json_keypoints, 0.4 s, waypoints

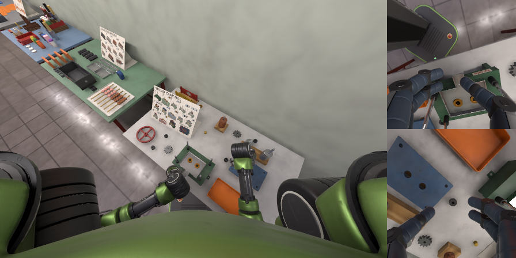R 319 -270 214, 0 5 -100, -17 98 5, 51, tips 0 -35 145, 12 34 146, -12 34 147. L 224 90 216, -1 -2 -100, 87 50 -2, 26, tips 0 22 146, 12 -21 147, -12 -21 146. Base. Head 0 60. Camera 98 0 997, 50 0 -87, 0 -100 0
{"right": {"points": [319.2, -277.0, 333.7, 325.4, -305.6, 212.0, 313.2, -235.4, 215.8], "thumb": [0.0, -34.7, 145.1], "index": [11.5, 33.6, 146.4], "middle": [-11.5, 33.9, 146.6]}, "left": {"points": [225.6, 92.7, 335.6, 243.8, 101.5, 215.1, 204.2, 78.5, 216.2], "thumb": [0.0, 22.2, 145.6], "index": [11.5, -20.8, 147.0], "middle": [-11.5, -20.5, 146.2]}, "base": [0.0, 0.0, 0.000], "head": [-0.001, 1.046]}

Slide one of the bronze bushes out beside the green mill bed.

{"right": {"points": [318.5, -276.8, 255.5, 324.7, -305.4, 133.8, 312.4, -235.2, 137.6], "thumb": [0.0, -34.8, 145.1], "index": [11.5, 33.7, 146.3], "middle": [-11.5, 34.0, 146.6]}, "left": {"points": [225.2, 92.9, 257.3, 243.4, 101.7, 136.8, 203.8, 78.7, 137.9], "thumb": [0.0, 21.4, 145.7], "index": [11.5, -20.7, 147.0], "middle": [-11.5, -20.6, 146.1]}, "base": [0.1, -0.1, 0.001], "head": [0.000, 1.046]}
